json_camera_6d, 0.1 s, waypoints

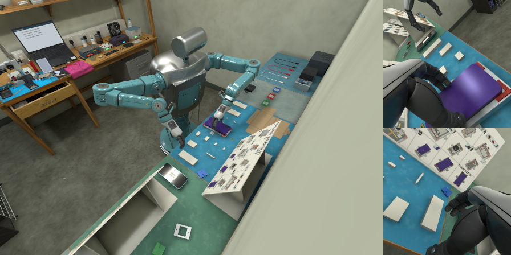R -78 72 957, 2 68 73, 63 56 -54, 75, tips 15 2 124, 21 91 125, 4 92 125. L 167 -24 1110, 2 68 73, 64 -57 52, 59, tips 16 -11 125, 21 -84 126, 4 -87 125. Base. Camera 846, -2 -68 -73
{"right": {"position": [-0.078, 0.072, 0.957], "rotation": [0.777, -0.474, 0.413, 0.628, 0.560, -0.539], "gripper": 0.075, "thumb": [0.015, 0.002, 0.124], "index": [0.021, 0.091, 0.125], "middle": [0.004, 0.092, 0.125]}, "left": {"position": [0.167, -0.024, 1.110], "rotation": [-0.770, -0.453, 0.449, 0.637, -0.571, 0.518], "gripper": 0.059, "thumb": [0.016, -0.011, 0.125], "index": [0.021, -0.084, 0.126], "middle": [0.004, -0.087, 0.125]}, "base": [0.000, 0.000, 0.000]}

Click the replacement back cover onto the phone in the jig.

{"right": {"position": [-0.078, 0.072, 0.957], "rotation": [0.777, -0.476, 0.412, 0.629, 0.566, -0.534], "gripper": 0.074, "thumb": [0.015, 0.002, 0.124], "index": [0.021, 0.092, 0.125], "middle": [0.004, 0.091, 0.125]}, "left": {"position": [0.167, -0.023, 1.111], "rotation": [-0.771, -0.453, 0.449, 0.637, -0.571, 0.518], "gripper": 0.045, "thumb": [0.015, -0.015, 0.124], "index": [0.021, -0.083, 0.126], "middle": [0.004, -0.084, 0.125]}, "base": [0.000, -0.001, 0.000]}
